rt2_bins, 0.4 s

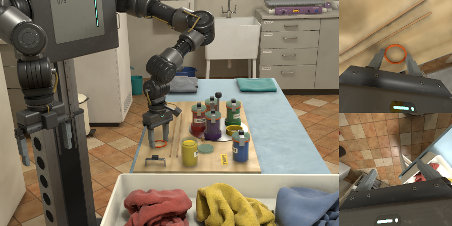R 500 -397 1067, 0 0 -100, 0 100 0, 110. L 391 112 878, 0 0 -100, -5 -100 0, 58. Base. Camera 1371 -865 1522, -64 68 -36, 74 68 -4

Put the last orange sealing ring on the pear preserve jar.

0 128 128 128 128 128 128 0 145 124 167 128 128 143 138 128 128 128
